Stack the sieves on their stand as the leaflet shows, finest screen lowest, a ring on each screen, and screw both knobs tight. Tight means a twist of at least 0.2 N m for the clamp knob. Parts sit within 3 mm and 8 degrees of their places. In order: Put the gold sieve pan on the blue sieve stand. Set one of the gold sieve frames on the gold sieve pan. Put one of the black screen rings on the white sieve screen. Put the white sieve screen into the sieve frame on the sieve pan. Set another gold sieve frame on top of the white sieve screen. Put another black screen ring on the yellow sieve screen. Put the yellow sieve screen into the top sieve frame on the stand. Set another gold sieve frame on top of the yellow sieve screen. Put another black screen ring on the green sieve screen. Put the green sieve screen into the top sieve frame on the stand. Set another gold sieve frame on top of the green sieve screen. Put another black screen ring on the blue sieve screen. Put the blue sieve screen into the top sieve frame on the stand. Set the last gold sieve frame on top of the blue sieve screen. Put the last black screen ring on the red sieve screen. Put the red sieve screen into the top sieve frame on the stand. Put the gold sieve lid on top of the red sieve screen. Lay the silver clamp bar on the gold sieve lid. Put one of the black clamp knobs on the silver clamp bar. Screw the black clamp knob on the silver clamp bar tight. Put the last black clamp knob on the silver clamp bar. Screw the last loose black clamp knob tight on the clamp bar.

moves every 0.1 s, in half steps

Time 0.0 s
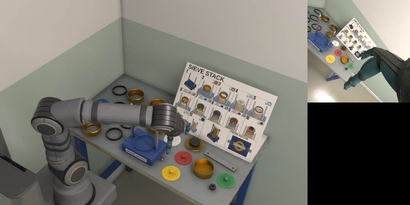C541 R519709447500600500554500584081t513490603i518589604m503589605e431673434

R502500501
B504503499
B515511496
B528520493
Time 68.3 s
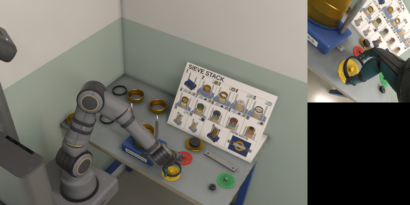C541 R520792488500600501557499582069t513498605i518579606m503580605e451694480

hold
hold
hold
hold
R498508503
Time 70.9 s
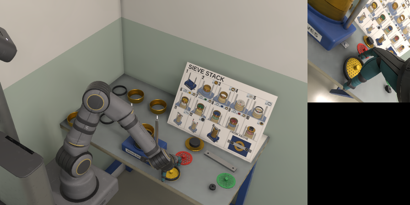C541 R519798488500600500557500582081t513487602i518587605m503592605e455696483

Rt499500500
Ri500504498
R500490500
R500478500e483492497
R503470499e479490492
R507468500
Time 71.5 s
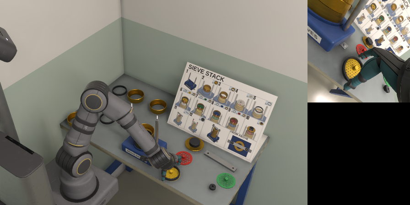C541 R519796488500600500557500582081t512487602i518588605m503592604e453695482

R507476500
R504486500499500502500
hold
Rt500503502i500497501m500497501
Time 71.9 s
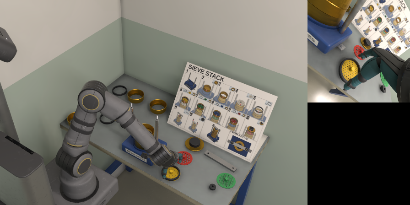C541 R520793488500600500557500582081t512487602i518588605m503592604e452694481

Rt500509502i500491501m500491501
Rt500512502i500489501m500488501
Rt500513501i500492499m500488500
Rm500488500
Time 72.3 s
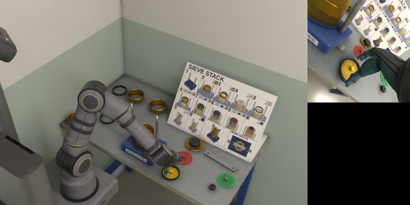C541 R520793488500600500557500582067t512498605i518575607m503580605e452694481

Rt500507499i500495499m500488500
Rt500505499i500490500m500488500
Rt500509500i500488500m500490500
Rt500511500i500496500m500495500
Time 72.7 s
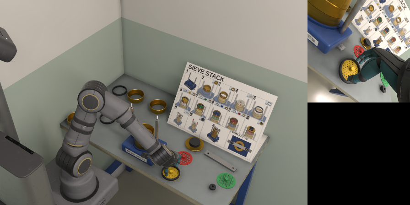C541 R520793488500600500557500582047t512507605i518566606m503566605e452694481

Rt500505500i500499500m500499500
Rt501503499i500495499m500497499
Ri500497500m500498500
Rt500502500m500499500
